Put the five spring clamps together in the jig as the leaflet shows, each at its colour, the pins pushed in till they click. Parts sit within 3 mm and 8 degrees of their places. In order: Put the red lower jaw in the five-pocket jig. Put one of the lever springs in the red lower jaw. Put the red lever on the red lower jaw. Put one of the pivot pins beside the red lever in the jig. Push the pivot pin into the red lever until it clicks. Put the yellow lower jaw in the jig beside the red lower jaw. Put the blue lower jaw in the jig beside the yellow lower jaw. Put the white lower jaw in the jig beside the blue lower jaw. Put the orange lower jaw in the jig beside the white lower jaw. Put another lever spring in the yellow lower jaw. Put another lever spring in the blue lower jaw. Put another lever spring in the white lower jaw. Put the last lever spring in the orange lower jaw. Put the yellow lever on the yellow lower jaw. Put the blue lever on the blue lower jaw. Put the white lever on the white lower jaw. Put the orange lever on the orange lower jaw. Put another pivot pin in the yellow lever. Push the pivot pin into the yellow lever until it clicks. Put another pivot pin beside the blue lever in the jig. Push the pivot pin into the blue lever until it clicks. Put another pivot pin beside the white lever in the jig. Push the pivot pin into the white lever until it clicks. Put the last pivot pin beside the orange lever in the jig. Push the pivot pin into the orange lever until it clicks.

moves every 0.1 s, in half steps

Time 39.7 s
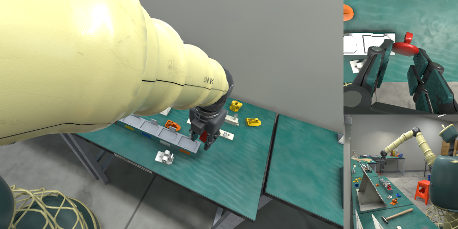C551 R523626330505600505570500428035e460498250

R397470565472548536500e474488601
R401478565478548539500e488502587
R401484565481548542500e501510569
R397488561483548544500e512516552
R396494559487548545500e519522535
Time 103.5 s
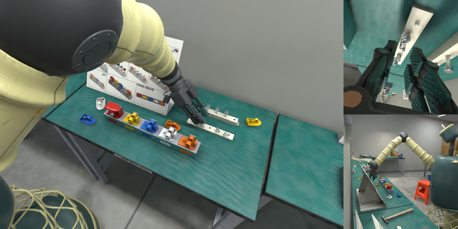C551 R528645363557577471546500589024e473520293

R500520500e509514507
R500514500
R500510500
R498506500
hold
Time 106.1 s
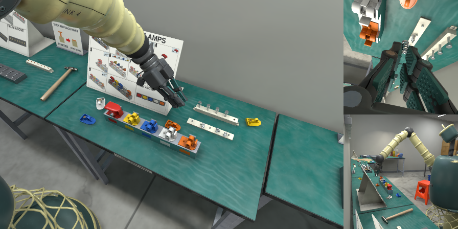C551 R504623363558576471545500589010e459504286

R384496502e455474517
R384504502e456478523
R386516502e459484532
R392528503e462490539
R402540503e467500545
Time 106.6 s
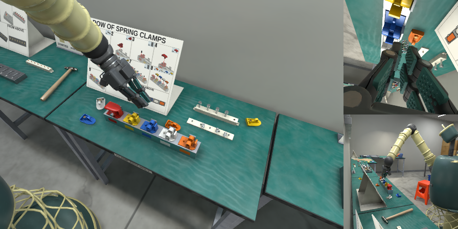C551 R473625364558576471545500589010e447498294

R415548503e474506549
R445546502502500500500e488510541
R474536500
R492524499
R498512498500500502500
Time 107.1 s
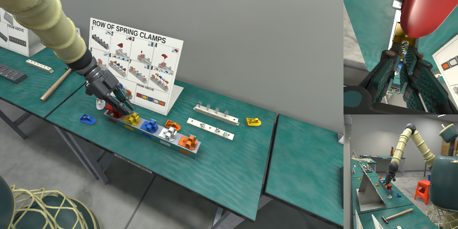C551 R460635364558576471545499589010e443500303

R498504500
hold
hold
hold
R500502500
R500506498
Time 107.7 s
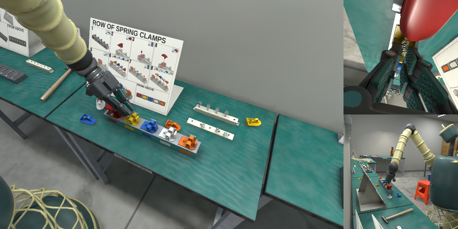C551 R460636364557577471545500589010e443501304

R502508498
R500508500
R500510500
R500510500
R498510500
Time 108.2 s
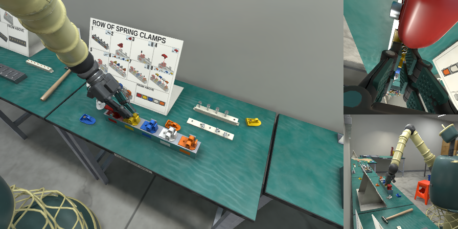C551 R460639364557577471545500589010e444502305

hold
R500502500
hold
hold
R500500500498500500514
R500500500498500500507
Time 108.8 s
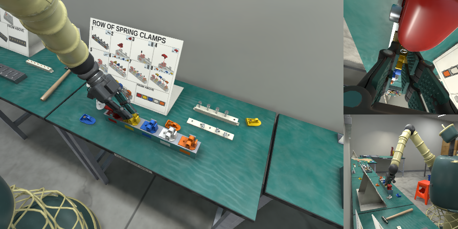C551 R460639364557576471545500589022e444502306

hold
hold
hold
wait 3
R500484500
R504468501500502500507
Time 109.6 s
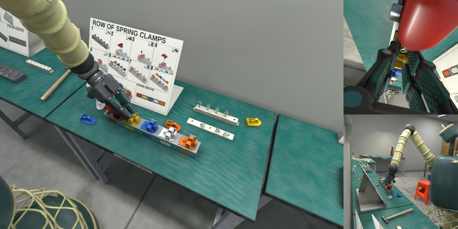C551 R460638364557576471545500589017e443502305

R520458499500514500500e511492471
R543458499500526500500
R575456498500544500500
R596454497500560500500e536518491
R606464498500566500500e546530501
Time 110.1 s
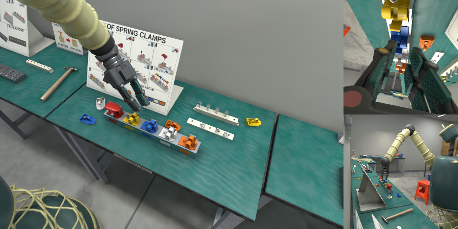C551 R475626363545577454571500570024e449502299

R609480499498568500500e548540514
R608492499498566500500e550550520
R604500498498564498500e551556520
R602508494498564498500
R600518493500562498500
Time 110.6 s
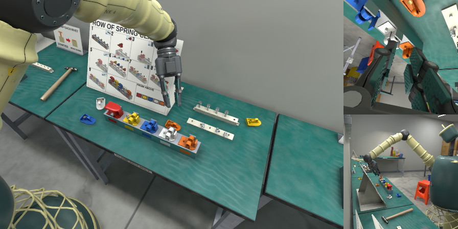C551 R505624363508577436599501514024e464516304

R596532493500560498500
R594544493498560500500
R586558491498554500500e565592514
R575568489500546498500
R548560489500530498500
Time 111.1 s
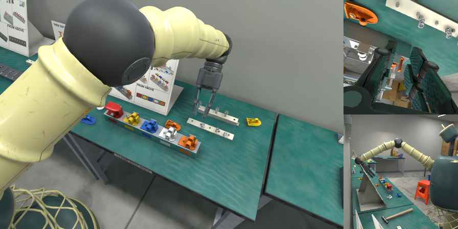C551 R529637361474576441592501461024e480539308

R523544496500514498500
R506524501500506498500
R500512500
hold
hold
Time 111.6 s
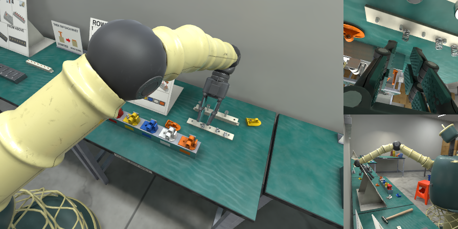C551 R533644360470577443589501454024e483545309

hold
hold
hold
R498508500
R498516500
R498520500
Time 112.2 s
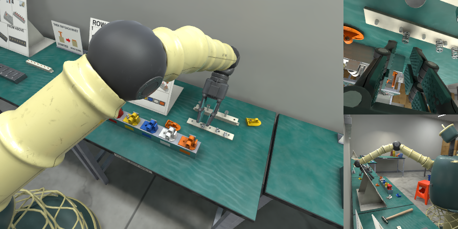C551 R532645360470577443589500454024e483545309

R498518500
R500512500
R500508500
hold
R498502500
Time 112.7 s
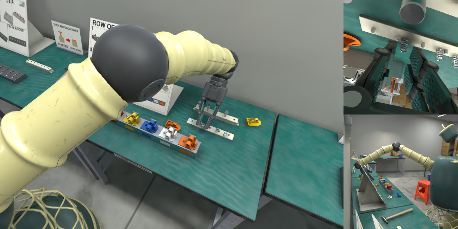C551 R532649360470577443589500454024e484547310

R498500500500500500483
hold
hold
hold
hold
hold
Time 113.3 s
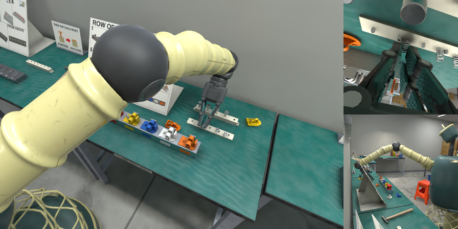C551 R532649360470576443589501454010e484547310

R500484500500500500496
R498466500500498500500
R490448500500490500500
R476438498498480500500e478452486
R456422499498466500500
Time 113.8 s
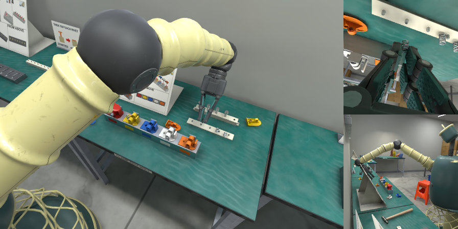C551 R530639359475576441592500462010e480540308

R440414497500452500500
R426416496500442500500
R419430497500438500500e438406468
R419448497500436500500e441416464
R420464496500434502500e443426461
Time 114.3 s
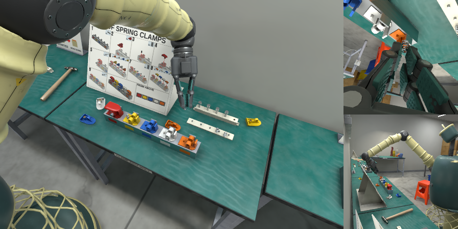C551 R511619358510577436599500515010e464514300

R418482495500432502500e450438460
R416500493500432500500e458446461
R418522491500432500500e465458466
R421540490500434500500e474470474
R425558490500440502500e484484485
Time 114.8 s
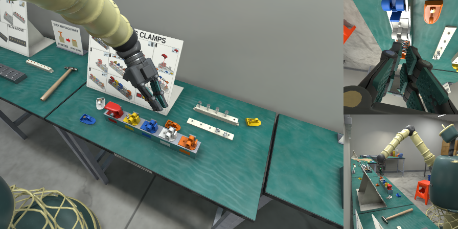C551 R488622356548576455569500573010e452500291

R434566494502450502500e492494501
R456556495502466502500e499502508
R476540496500482502500e503506509
R490522498500492502500e505506505
R498510500
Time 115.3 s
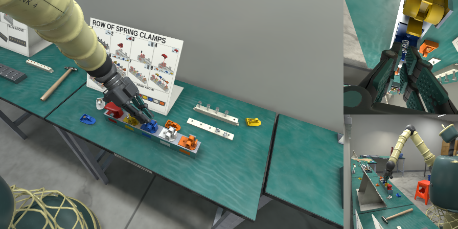C551 R478635355558576471545500589010e451501293

hold
hold
hold
R500502502
R500504502
R500508502
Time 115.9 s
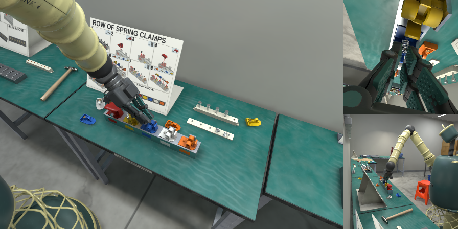C551 R478636355557577471545500589010e452501293

R500510502
R500510502
R500510502
R500510500
R500508500
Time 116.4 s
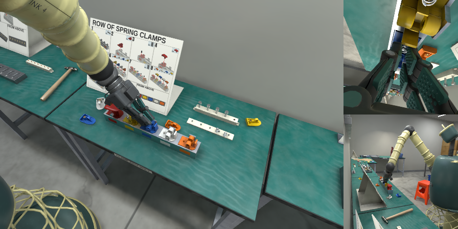C551 R478639355557577471545500589010e452502296

hold
hold
R498500500500500500515
R500500500500500500507
hold
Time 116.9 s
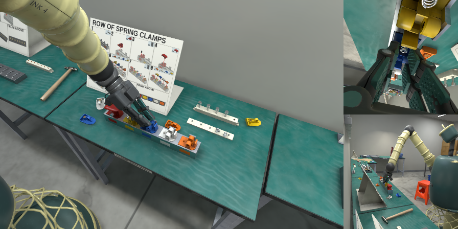C551 R478639355557577471545500589017e452503296

hold
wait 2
R500484500
R502468500500502500507
R510456500500506500500e501488470
R528454500500512500500
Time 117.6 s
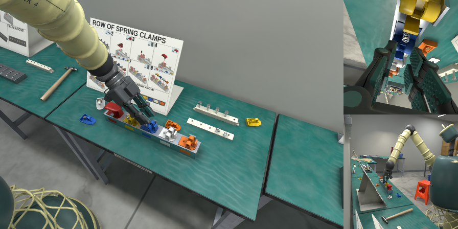C551 R479633355557576470547500588024e451500292

R565466500500528500500
R597478501500542500500e534526503
R613496504500550500500e548542518
R615508500500552500500e550552528
R614516498498552498500e552558532
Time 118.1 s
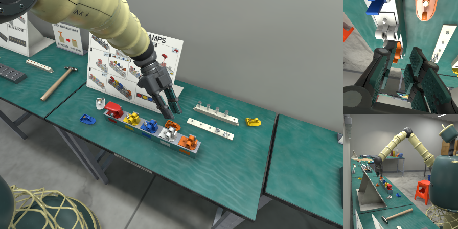C551 R504629356540577451577501564024e461508293

R614520496498550498500e554566533
R616526494500550498500e554572531
R614532494500550498500e554578529
R604538494500546498500e554584533
R592542496498540498500e546584531
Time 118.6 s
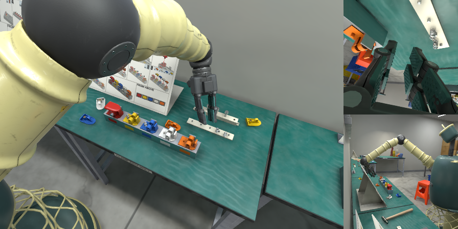C551 R535637354512577437598501520024e477529301

R565534498500528498500
R536526500500516498500
R516514501
R504508503
R500502502
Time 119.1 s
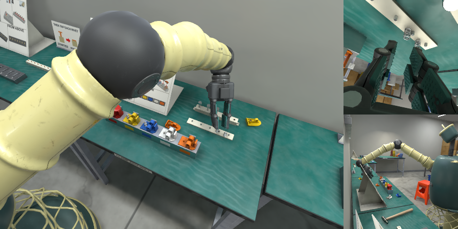C551 R546643354503577436600501505024e482541305

R500500500500500500500
hold
hold
R498506502
R498514502
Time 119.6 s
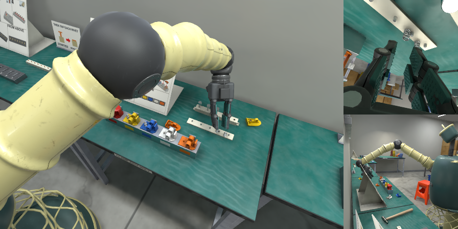C551 R546644354503577436600501505024e482541306

R498520502
R498520502
R498516502
R498510500
R500504500
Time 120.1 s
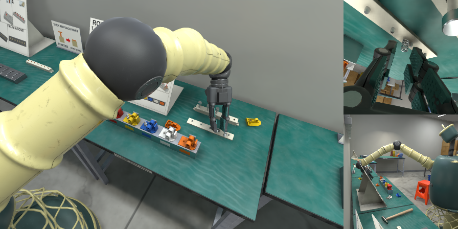C551 R545649354503577436600501505024e483543307

hold
hold
R498498502500500498483
hold
R500498500500500500500
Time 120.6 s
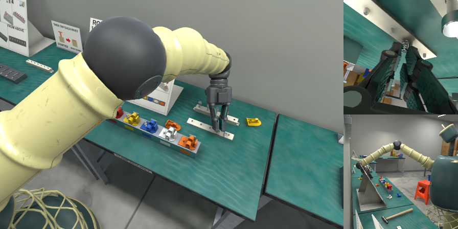C551 R545649354504577436600500505010e483543307

hold
hold
R498500500500500500496
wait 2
R500484500
R496468499
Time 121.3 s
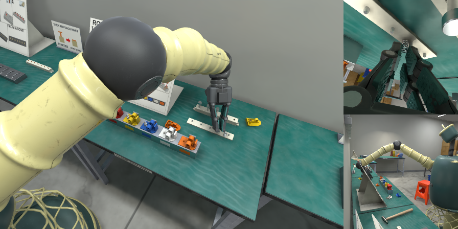C551 R546648354503577436600500505010e483543307

R482448499500490500500e487460480
R464434496500478500500e474436470
R438422492500464500500e456408459
R415420489498452500500e444392447
R401430486498444500500e439392440
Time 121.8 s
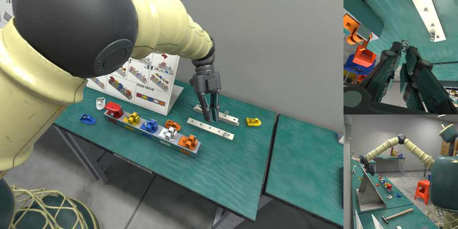C551 R533630353521576439595500532010e473522297

R395446486500440500500e439404436
R391470485500438500500e443420436
R389494485500436502500e450436442
R397526486500440502500e464458458
R411550486500448502500e481478479
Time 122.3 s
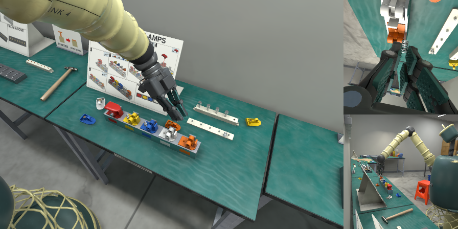C551 R503625348552576461560499580010e458502282

R443554491500464502500e496496497
R472544496500482502500e505506509
R490530496e507510509
R498516500e505506505
R498504500
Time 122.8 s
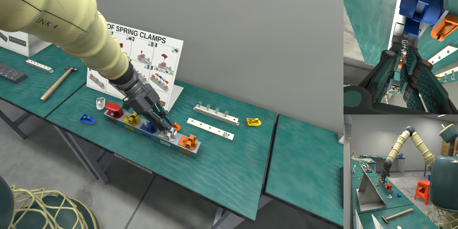C551 R495635347558576471545500589010e458502283

hold
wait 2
R500502500
R498506500
R498508500
R498510500
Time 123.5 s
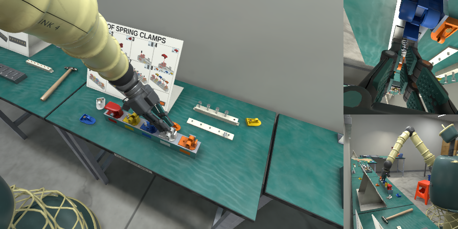C551 R495636347558576470546500589010e458502284

R498510500
R498510500
R498510500
R500506500
R500502500
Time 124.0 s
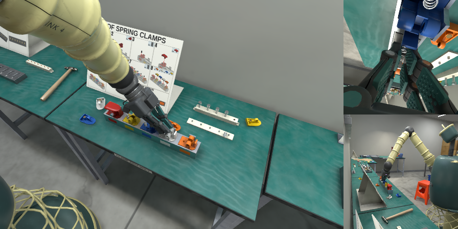C551 R495639347558576470546500589010e459503286

hold
hold
R500500500500500500515
R500500500502500500507
hold
R500500500500500500500
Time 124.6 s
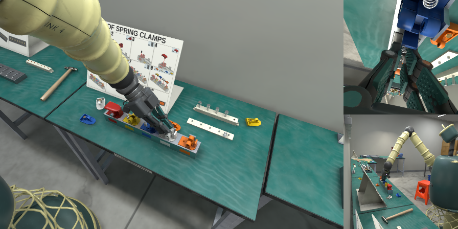C551 R495639347558576471546499589010e459503285

hold
hold
hold
hold
hold
hold
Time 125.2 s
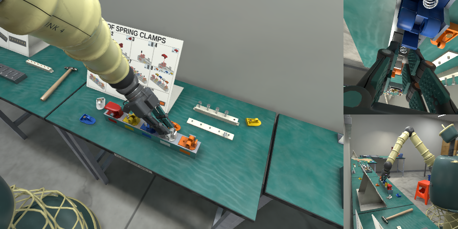C551 R495639347558576471545500589017e459503286

R498484500
R500468500500502500507e495488479
R510456502500506500500e498490475
R532454503500516500500e501494482
R568464505500536500500e516512502
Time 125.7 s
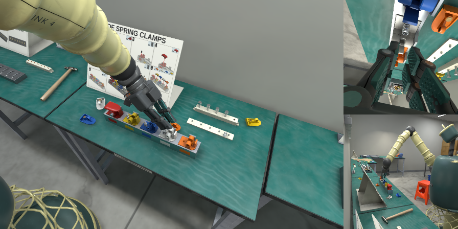C551 R498630347556576468551499586021e458501281

R601480504500552500500e534536526
R616502506500560500500e548556542
R620518507498562500500e554570553
R616528506498560500500e556582555
R613536504500558500500e556588553
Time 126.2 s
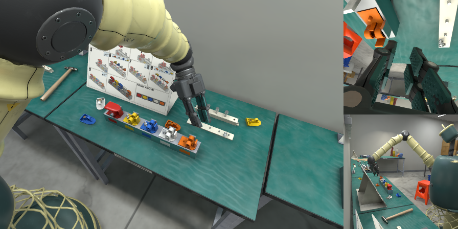C551 R528631348529577443589501546024e471517292

R609542503500556498500e557596549
R601544504500552498500e555600547
R572542503500538498500e541584537
R544532501498522498500e525558522
R520518499
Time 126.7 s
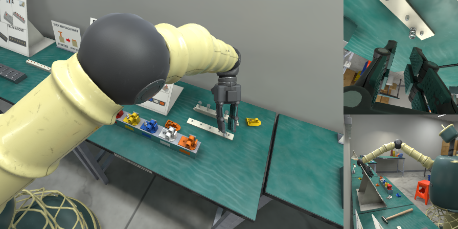C551 R551642349503577436600501506024e484541302

R506510501500502498500
hold
hold
hold
R500508500
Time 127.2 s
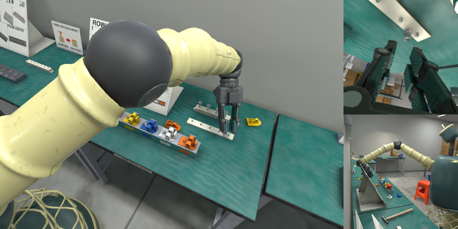C551 R552644349503577436600500505024e485542303

R500516500
R500520500
R500518502
R500514502
R500508500
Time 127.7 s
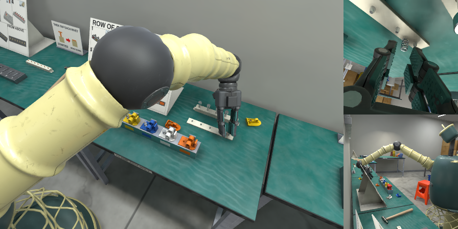C551 R552649349503577436600500505024e486545304

R500504500
hold
R498500500500500500483
hold
hold
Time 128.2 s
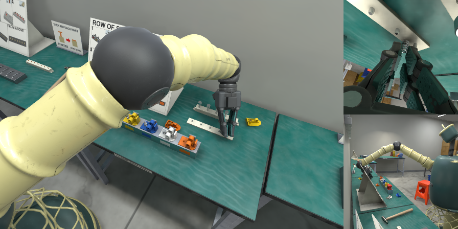C551 R552649349503577436600500505010e486545304

hold
hold
R500498502500500500496
hold
hold
hold
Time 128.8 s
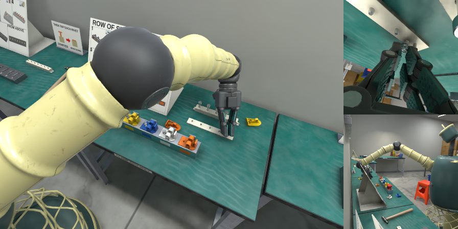C551 R552649349503577436600500505010e486545304

R498484500
R498466500
R494444497500496498500
R488428496500490498500e481450477
R467412491500476500500e470422459
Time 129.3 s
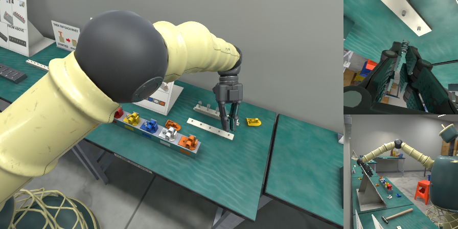C551 R551638349506577436600499509010e483537301

R442408483498458500500e453396440
R421424477498444500500
R409450476500436500500
R405482475500432502500e450414417
R405506473500430502500e460434419
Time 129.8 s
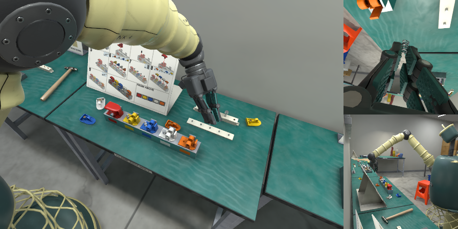C551 R530622343539576448580499559010e468510282

R411532476500432500500e472454433
R420550479500440500500e483474453
R447554488500460502500e497494479
R475548494500482502500e508508499
R490530496500494502500
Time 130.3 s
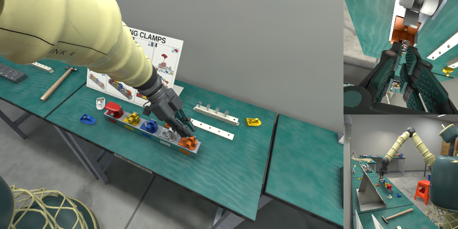C551 R513633338558576471546499589010e464504272

R496514499
hold
hold
R500500500
hold
hold
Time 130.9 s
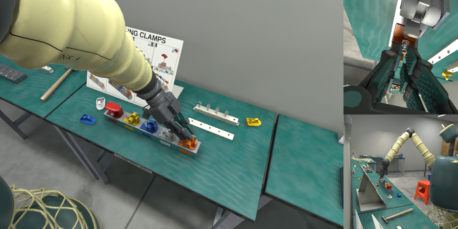C551 R512635338558576471545499589010e465504272

R500502498
R498508498
R498510498
R498510500
R498510502
